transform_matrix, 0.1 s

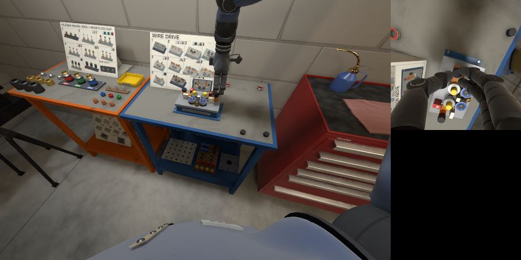R 720 -160 124, 0 0 -100, -100 10 0, 10, tips 0 -17 177, 15 15 178, -15 16 178. Base. Camera 133 -10 536, 63 -4 -77, -7 -100 0
matrix: -0.096 -0.995 0.001 0.720 -0.995 0.096 0.001 -0.160 -0.001 -0.001 -1.000 0.124; gripper: 0.010; thumb: 0.000 -0.017 0.177; index: 0.015 0.015 0.178; middle: -0.015 0.016 0.178
base: 0.000 0.000 0.000

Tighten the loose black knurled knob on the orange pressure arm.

matrix: 0.337 -0.942 -0.001 0.719 -0.942 -0.337 0.002 -0.160 -0.002 0.000 -1.000 0.124; thumb: 0.000 -0.017 0.176
